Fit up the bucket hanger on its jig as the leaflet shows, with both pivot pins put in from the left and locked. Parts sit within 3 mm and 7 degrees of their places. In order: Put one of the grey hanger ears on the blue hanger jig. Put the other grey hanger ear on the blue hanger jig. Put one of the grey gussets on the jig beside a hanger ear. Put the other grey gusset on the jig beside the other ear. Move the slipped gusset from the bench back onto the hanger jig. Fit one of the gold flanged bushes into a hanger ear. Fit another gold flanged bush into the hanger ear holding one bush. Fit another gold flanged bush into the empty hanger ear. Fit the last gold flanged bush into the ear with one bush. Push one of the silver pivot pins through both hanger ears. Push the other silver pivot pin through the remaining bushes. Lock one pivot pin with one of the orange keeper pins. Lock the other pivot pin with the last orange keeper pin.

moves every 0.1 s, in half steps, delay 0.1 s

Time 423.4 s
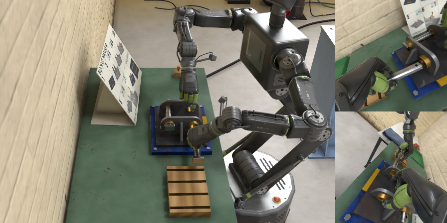C539 R534782618500600500506500400041t515508624i515585626m506544574r490540566l478539560e527734718 L536789563501597526600499500009t515471624i516437626m506455563r490457556l478458551e636753552

hold
hold
L500492504499500498500
L499492506501500497500
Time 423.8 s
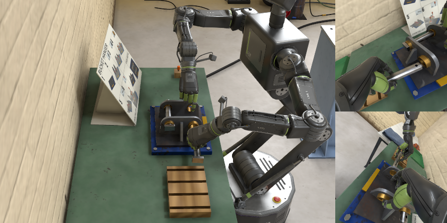C539 R534782618500600500506500400041t515508624i515585626m506544574r490540566l478539560e527734718 L536789563501597526600499500009t515471624i516437626m506455563r490457556l478458551e636753552

L496492505
L496492505501500497500e488498500
L499492506e493496500
L499492506e493498500
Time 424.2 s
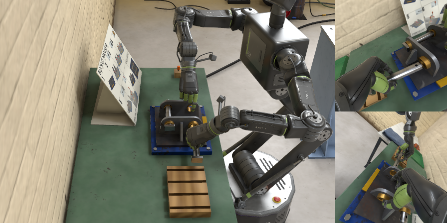C539 R534782618500600500506500400041t515508624i515585626m506544574r490540566l478539560e527734718 L536789563503596527600497500009t515471624i516437626m506455563r490457556l478458551e634753552

Lt504479493
hold
hold
hold
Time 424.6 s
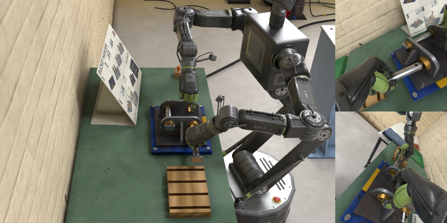C539 R534782618500600500506500400041t515508624i515585626m506544574r490540566l478539560e527734718 L535789564503596527600497500009t516471624i516437626m506455563r490457556l478458551e633753552

L502492503500498500500
L502492506
L501492509
L499492510
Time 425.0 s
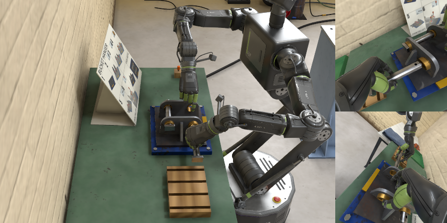C539 R534782618500600500506500400041t515508624i515585626m506544574r490540566l478539560e527734718 L535789564503596527600496501009t516471624i516437626m506455563r490457556l478458551e633753552

L502492511
L502492511
L502492511
L500492512
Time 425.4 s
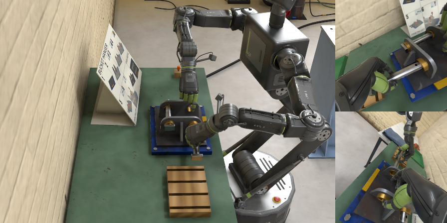C539 R534782618500600500506500400041t515508624i515585626m506544574r490540566l478539560e527734718 L535789566503596527600496501009t516471624i516437626m506455563r490457556l478458551e633753552

L501492513
L503490512500498500500
L503490512
L503492512
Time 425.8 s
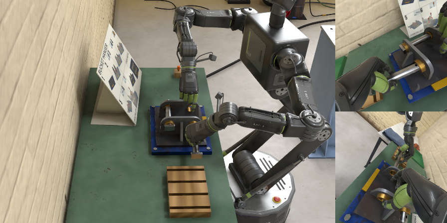C539 R534782618500600500506500400041t515508624i515585626m506544574r490540566l478539560e527734718 L535789568503596527600496502009t516471624i516437626m506455563r490457556l478458551e633753552

L501492513
L501492513
L501492513499498498500
L501492513
